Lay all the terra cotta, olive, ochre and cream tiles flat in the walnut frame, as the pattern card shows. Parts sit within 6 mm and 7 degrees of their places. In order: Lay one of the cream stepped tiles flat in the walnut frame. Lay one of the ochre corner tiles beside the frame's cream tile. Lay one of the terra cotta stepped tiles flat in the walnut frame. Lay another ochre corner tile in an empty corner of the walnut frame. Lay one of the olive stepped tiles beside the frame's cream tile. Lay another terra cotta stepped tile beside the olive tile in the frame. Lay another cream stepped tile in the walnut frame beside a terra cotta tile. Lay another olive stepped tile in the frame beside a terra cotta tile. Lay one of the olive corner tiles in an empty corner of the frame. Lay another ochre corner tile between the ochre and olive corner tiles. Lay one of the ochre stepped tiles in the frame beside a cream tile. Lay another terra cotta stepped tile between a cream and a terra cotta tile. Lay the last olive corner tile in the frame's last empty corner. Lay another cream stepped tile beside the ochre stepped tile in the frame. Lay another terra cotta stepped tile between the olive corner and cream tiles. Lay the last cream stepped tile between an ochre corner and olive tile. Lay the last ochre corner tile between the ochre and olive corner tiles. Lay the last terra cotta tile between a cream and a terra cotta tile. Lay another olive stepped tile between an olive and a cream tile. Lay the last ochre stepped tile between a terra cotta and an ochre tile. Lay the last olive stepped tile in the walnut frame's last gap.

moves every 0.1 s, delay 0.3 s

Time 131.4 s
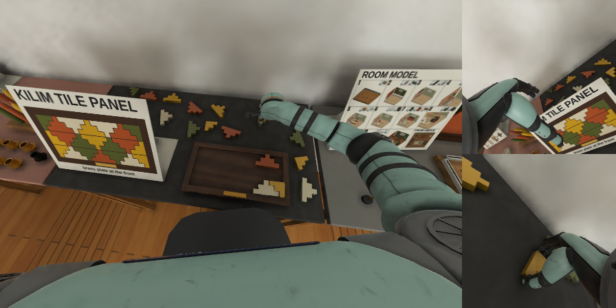C562 R534639371500600500512500599048t513509604i518569605m503569605e589585300 L401528313500600500509500400080t513510603i518411604m503410605e373514229 E495556

R478475475
R469481466e490503503
R462489460500501500500e483509503
R458496456e476515501
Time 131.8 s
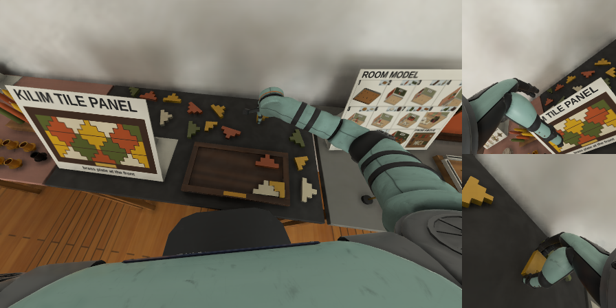C562 R530630366500600501512499599047t512510604i518569605m503569605e590584300 L401528313500600500509500400080t513510603i518411604m503410605e373514229 E495556

R457499454
R456499453
R456499453
R457499454499500500500
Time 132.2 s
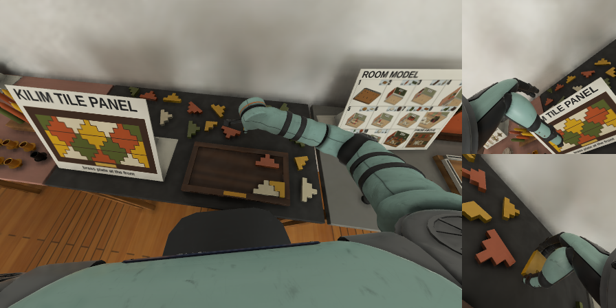C562 R513626349500600501513499599047t512510604i519569605m503570605e583588301 L401528313500600500509500400080t513510603i518411604m503410605e373514229 E495556

R458499454e456521487
R458499454e454520481
R457499454e451521473
R458499455e451519468
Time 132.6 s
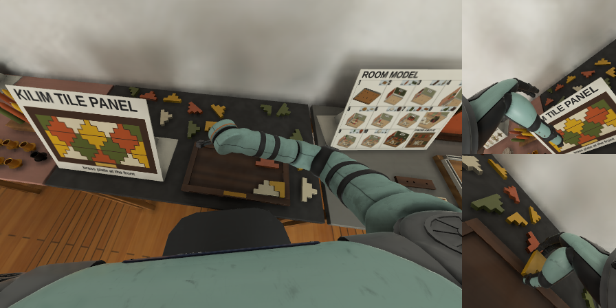C562 R494626329500600500513500599047t512510604i519569605m503570605e567598297 L401528313500600500509500400080t513510603i518411604m503410605e373514229 E495556

R462501458e457512473
R466502462e466502484
R475502472e475496493
R484501481
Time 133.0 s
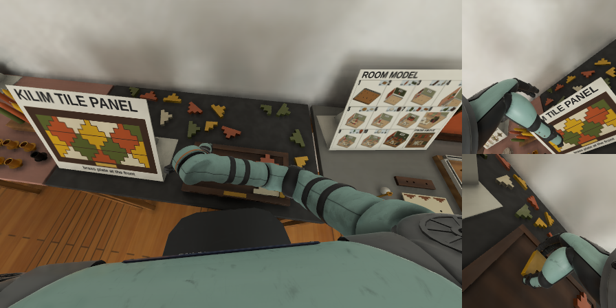C562 R476627309500600500513500599047t512510604i519569605m503569605e546607286 L401528313500600500509500400080t513510603i518411604m503410605e373514229 E495556

R493500490
R499499496
hold
hold
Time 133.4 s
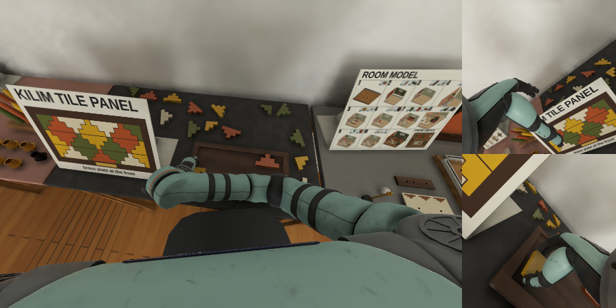C562 R466628299500600500513500599047t512510604i519569605m503569605e535608280 L401528313500600500509500400080t513510603i518411604m503410605e374514229 E495556

R501502499500501500500
R501507499e501495508
R502508500500501500500e502492514
R502508500e502491515
R501506499e501491513
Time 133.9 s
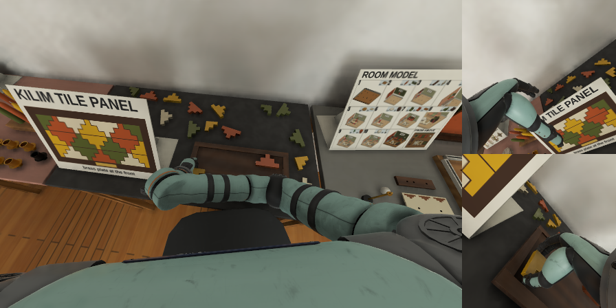C562 R466629298500600500513500599047t512510604i519569605m503569605e534608279 L401528313500600500509500400080t513510603i518411604m503410605e373514230 E495556

R501503499t504534491i498477495m501487497e500492510
R501501498e499493508
R500500498t503526495i499483497m501490498e498494507
R500499498t500509500i500494500m500497500e498494506
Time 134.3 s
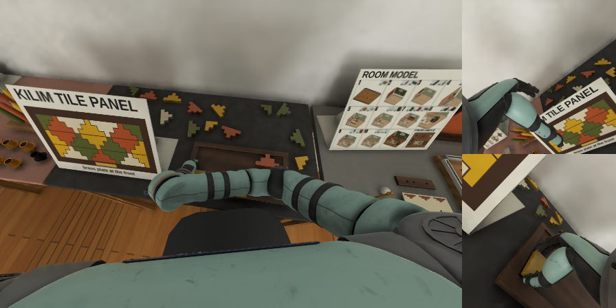C562 R466633298500600500514500599047t512510604i519569605m503570605e535604285 L401528313500600500509500400080t513510603i518411604m503410605e373514229 E495556

R500499499t499500500i501500500m500501500e498493507
Rt500499500i501501500m499501500e498493507
R501497498t500499500i501502500m500502500e498494506
R501491498t500498500i500502500m500502500e498495505
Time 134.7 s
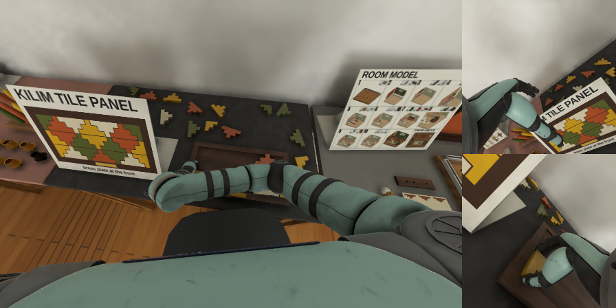C562 R466634298500600500514500599048t513509604i518569605m504570605e535602288 L401528313500600500509500400080t513510603i518411604m503410605e373514229 E495556

R502485500t500494500i500505500m500506500e498503496
R507482505500498500500t500491500i499509500m500509500e505503499
R515483511500495500500t501493500i499506500m500506500e514494513
R526489519500492499500t501497500m500502500e529486525
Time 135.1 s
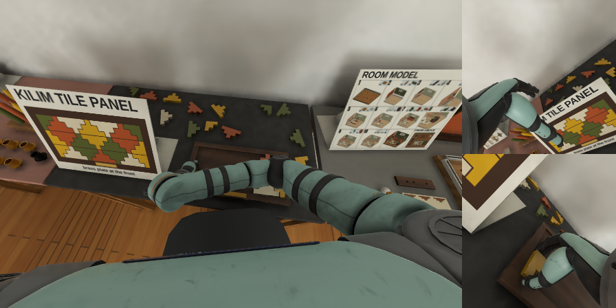C562 R466633298500600500514500599053t512507605i519572605m503572606e535599290 L401528313500600500509500400080t513510603i518411604m503410605e373514229 E495556

R534495527500490500500e542482529
R540498533500488500500t500501500i500499500e553483525
R543499536500486500500e559481520
R545498537500486500500
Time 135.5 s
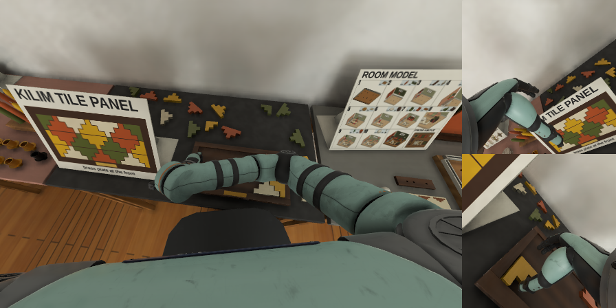C562 R472627303501600500507500600067t513499605i518579605m503579606e542598295 L401528313500600500509500400080t513510603i518411604m503410605e374514230 E495556

R545498537500486500500
R545499537500485500500
R545498537500485500500
R545498536499486500500
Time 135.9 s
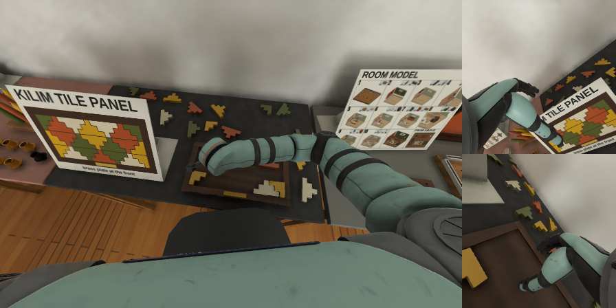C562 R489627319500600500487500599066t513500605i518578605m503579606e567589304 L401528313500600500509500400080t513510603i518411604m503410605e373514229 E495556

R544499537499486501500
R544499537500485501500e538473489
R545499537500485501500
R545498537500486501500
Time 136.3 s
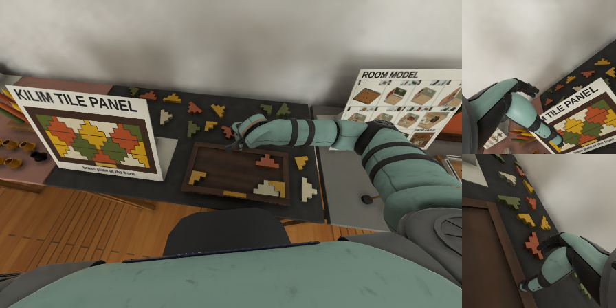C562 R509626336501600500466500594066t513500605i518578605m503579606e591578303 L401528313500600500509500400080t513510603i518411604m503410605e373514229 E495556

R545498536500486500500
R544499536500485500500
R544498537500485501500
R545498538501486500500
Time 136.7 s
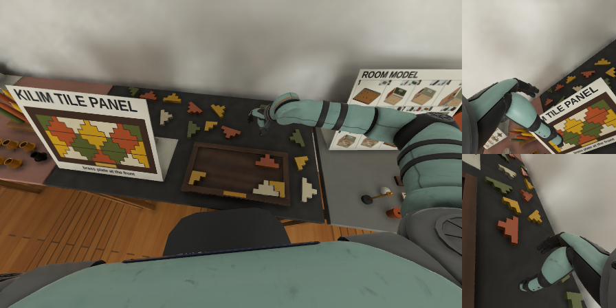C562 R528627353500600500446500584066t513500605i518578605m503579606e605566299 L401528313500600500509500400080t513510603i518411604m503410605e373514229 E495556

R544499537501486500500
R540504534500486500500
R535508529501488500500
R527509521501491500500
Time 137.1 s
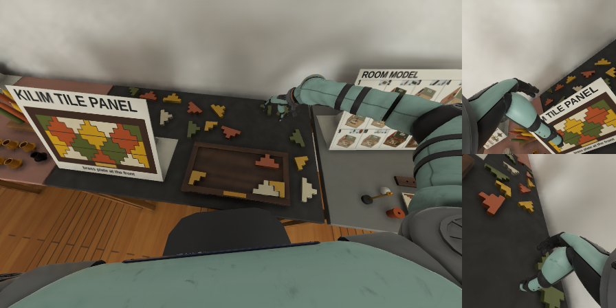C562 R547626370500600499429500571066t513500605i518578605m503579606e607561299 L401528313500600500509500400080t513510603i518411604m503410605e373514229 E495556

R518508513500494499500
R509504506500497499500
R502500501501499499500
hold
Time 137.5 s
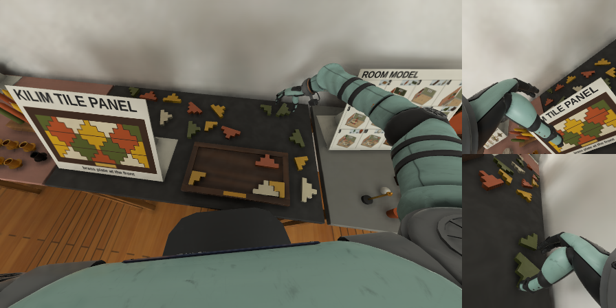C562 R562630383499600499418499557066t513500605i518578605m503579606e598568303 L401528313500600500509500400080t513510603i518411604m503410605e373514229 E495556

hold
hold
hold
hold
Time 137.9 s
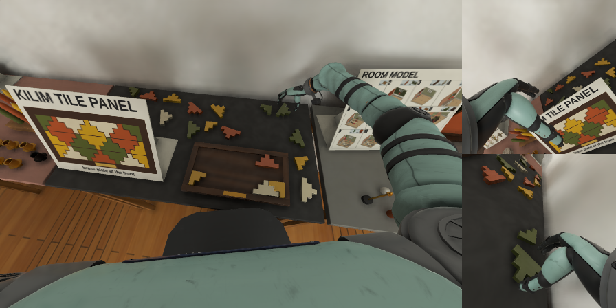C562 R565631385500600500416500555066t513500605i518578605m503579606e595569304 L401528313500600500509500400080t513510603i518411604m503410605e373515229 E495556

R499498498
hold
hold
hold
R500507499
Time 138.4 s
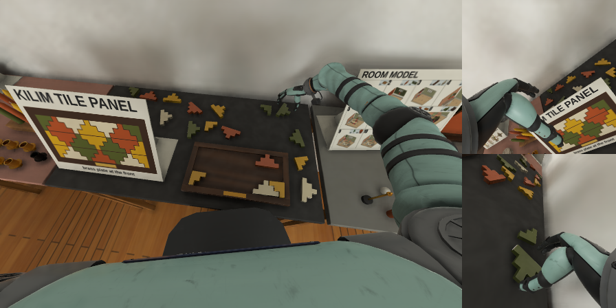C562 R564631385500600500416500555066t513500605i518578605m503579606e595569304 L401528313500600500509500400080t513510603i518411604m503410605e373514229 E495556

R500515499
R500516499
R500512498t500502500i500498500m500498500
R500506498t500508500i500492500m500492500
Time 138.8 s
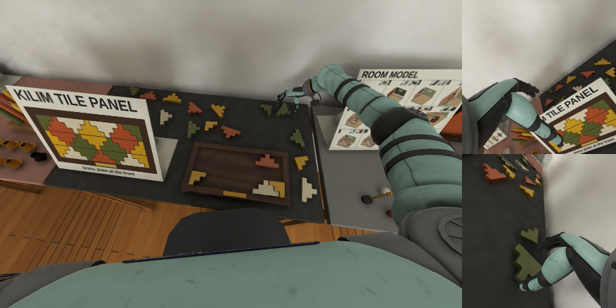C562 R564633385500600500416500555066t513500605i518578605m503579606e595570305 L401528313500600500509500400080t513510603i518411604m503410605e373515229 E495556

R500502499t500511500i500488500m500489500
R500500499t500511500i500489500m500488500
R500500499t500506500i500489500m500488499
R501499499i500497500m500499499
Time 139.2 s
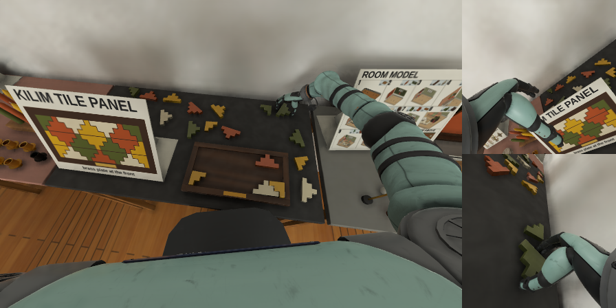C562 R564638385500600500416500555058t513504605i518574605m503574606e592573305 L401528313500600500509500400080t513510603i518411604m503410605e373515229 E495556

R501497499t501518498i499490499m500496498
R500493498t502532494i499484497m500493498
R500488498t502535492i499480496m500490498
R499483497500502500500t503535491i500478495m501488497
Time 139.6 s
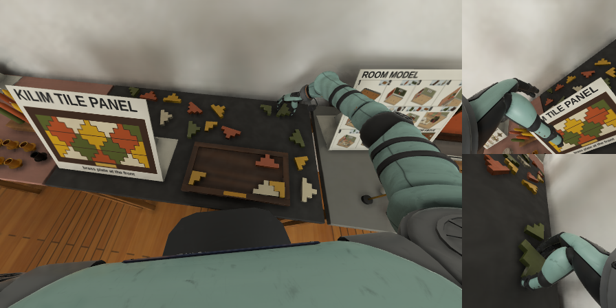C562 R564639385500600500416500555050t513506605i518568606m503568606e591573305 L401528313500600500509500400080t513510603i518411604m503410605e373515229 E495556

R495479494500503500500m501487497
R490476486500504500500
R484476478500506501500
R478484465500507501500
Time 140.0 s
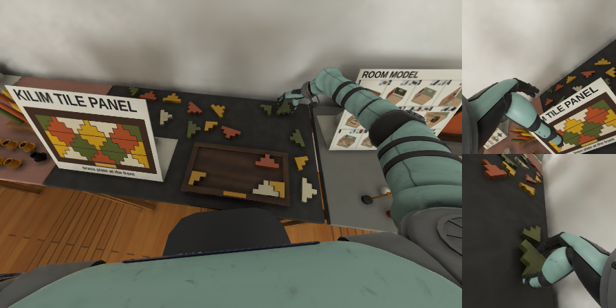C562 R564634384500600500417500556047t513509605i518568606m503569605e594571304 L401528313500600500509500400080t513510603i518411604m503410605e373515229 E495556

R473493453500508501500e528478483
R475498447499509501500e524479483
R478499444499510501500e520486482
R481499443499510501500e518494481
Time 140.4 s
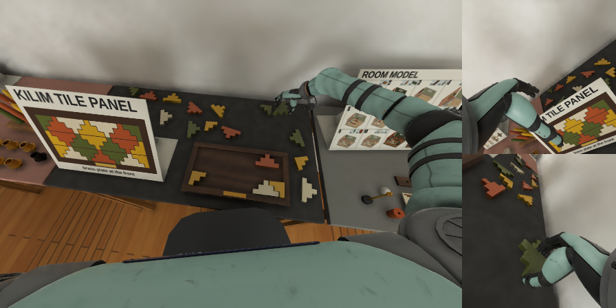C562 R556626372501600500423500564047t513509605i519568606m504569605e607564298 L401528313500600500509500400080t513510603i518411604m503410605e373514229 E495556

R484499443499511501500
R486499443499511500500
R486499444500511500500
R486500448500511500500
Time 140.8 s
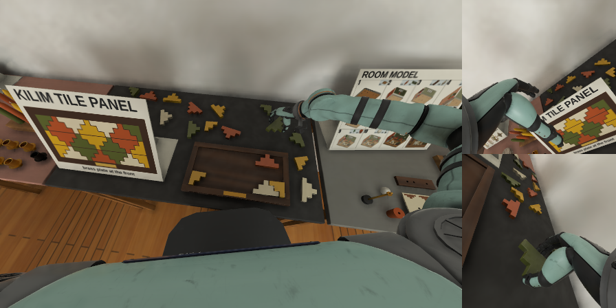C562 R547626349500600500434500575047t513509605i519568606m504569605e617557290 L401528313500600500509500400080t513510603i518411604m503410605e373514229 E495556

R488500455499511500500
R490499466499508500500
R492498477500505500500
R496498488500503500500
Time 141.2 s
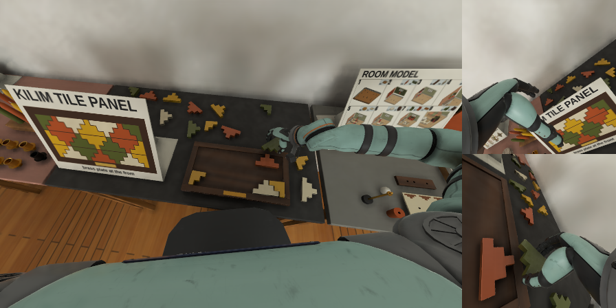C562 R541626325500600500448500585047t513509605i519568606m504569605e621561282 L401528313500600500509500400080t513510603i518411604m503410605e373514229 E495556

hold
hold
hold
R500496499e500501497 L501495498e501495498
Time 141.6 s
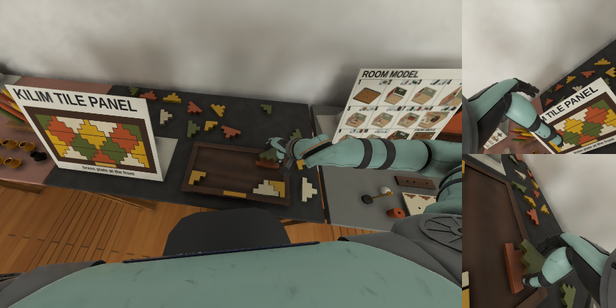C562 R539626317500600500454500589047t513509605i519568606m504569605e621566281 L401528313500600500509500400080t513510603i518411604m503410605e373514229 E495556

R500488499e500501491 L501488497e503484495
R500480499e499497487 L501480496e506470490
R501475499e499493486 L501475496e510459487
R501475498e498492487 L500474498e513455486
R501479499e497493489 L500478500e515456487
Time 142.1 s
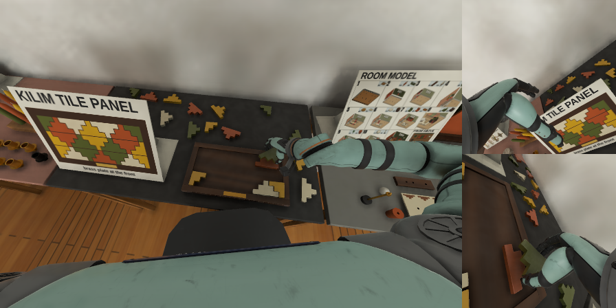C561 R538626318500600500454500589047t513509605i519568606m504569605e621568279 L401527314500600500509500400080t513510603i518411604m503410605e373513229 E495556

R500485500e497496490 L500485501e513463490
Rt504534491e497503492 Le510477493
L500499501
hold
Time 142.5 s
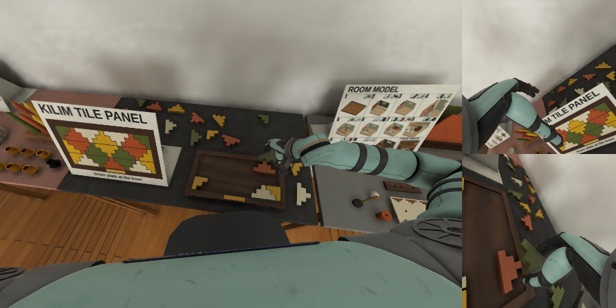C559 R538626323500600500454500589047t513509605i519568606m504569605e620575279 L401528318500600500509500400080t513510603i518411604m503410605e378505229 E495556

hold
hold
R496501493500503500500
R491505487500508500500
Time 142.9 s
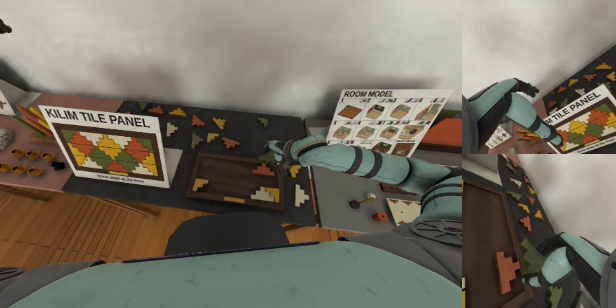C559 R538628324500600500454500589047t514509605i519568606m504569605e619579278 L400530320500600500509500400080t513510603i518411604m503410605e381502228 E495556

R485510479500513500500
R480514473500517500500
R476517468500521500500
R473518465501523499500
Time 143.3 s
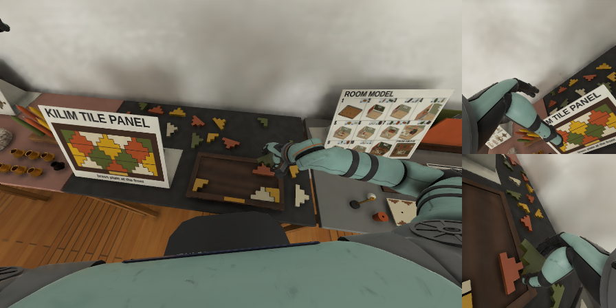C559 R536629321500600500459500591047t514509605i519568606m504568605e617583277 L400529320500600500509500400080t513510603i518411604m503410605e381502227 E495556

R474517466501522499500
R477515470500520499500
R482511477500515500500
R488508484501510500500
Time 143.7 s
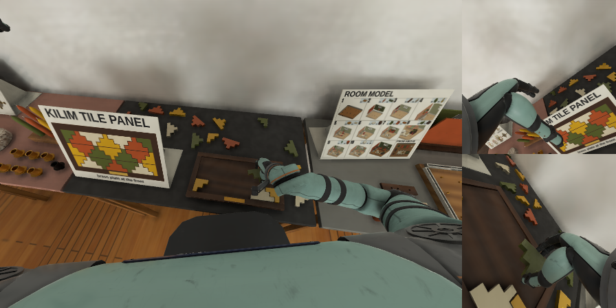C559 R526637308500600500488500599047t514509605i519568606m504568605e602605270 L400529320500600500509500400080t513510603i518411604m503410605e381502227 E495556

R495504491
R499500497500501500500
hold
Rt502534491i498477495m500488498
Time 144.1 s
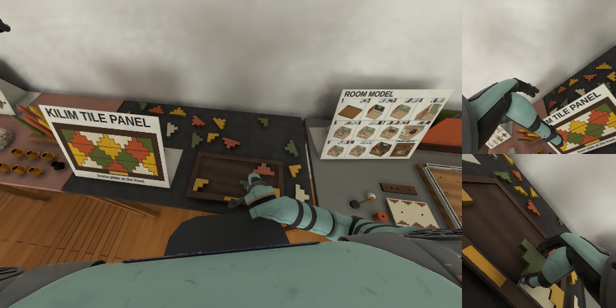C559 R519643298500600500512500599047t514509605i519568606m504568605e587618258 L400529320500600500509500400080t513510603i518411604m503410605e381502228 E495556

hold
R501498499
R502498499
hold
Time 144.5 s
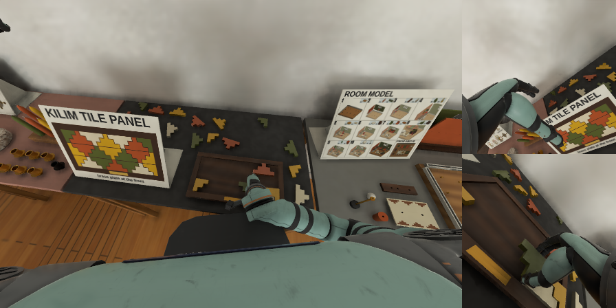C559 R518643298500600500513500599047t514509605i518568606m504568605e585619256 L400529320500600500509500400080t513510603i518411604m503410605e381502228 E495556

hold
hold
R500501500499500497500
R499504501499500495500
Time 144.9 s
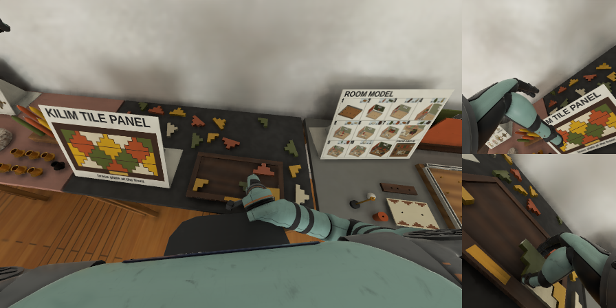C559 R518643298500600500512500599047t514509605i517568606m503568606e586619256 L400529320500600500509500400080t513510603i518411604m503410605e381502228 E495556

R499506500
R500508499
R501507499t501534491
R501504499
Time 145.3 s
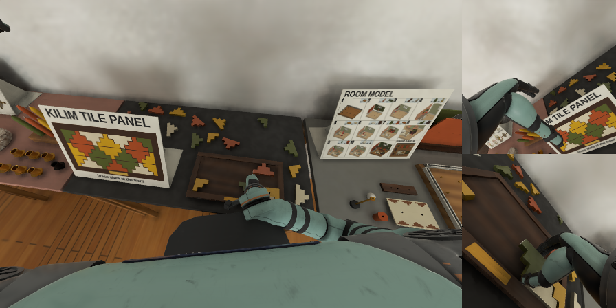C559 R518645298504600499512500599047t514509605i517568606m503568606e583619256 L400529320500600500509500400080t513510603i518411604m503410605e381502228 E495556

R503502498
R504501497t500526495i500483497m500491499e505498502
R503500498t500509499i500494499m500497499e504498502
Rt501499500i500501500m500500499e501499501
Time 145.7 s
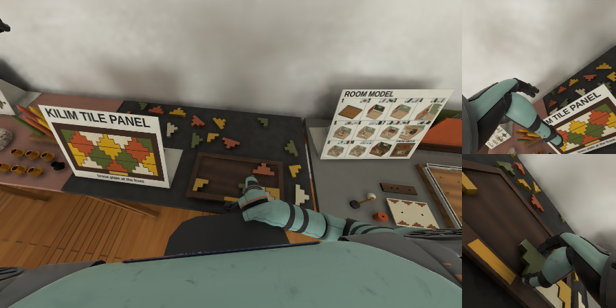C559 R518648298505600499513500599047t514509605i517568606m503568606e584619257 L400529320500600500509500400080t513510603i518411604m503410605e381502228 E495556

Rt501499500m500501500
R501497499t501498500i500502500m500502500
R501491499t500498500i500502500m500502500
R501485500t500494500i500505500m500505500
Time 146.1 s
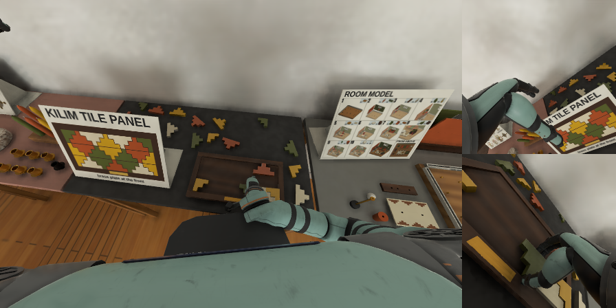C559 R519648297504600499512500599050t514507605i518570605m503570605e586618257 L400529320500600500509500400080t513510603i518411604m503410605e381502228 E495556

R499484505500501501500t499492500i500509500m500508500
R497486512500502501500t499494500i500506500m500506500
R493490525501503501500t499498500e485501515
R488495537501504502500e483498526
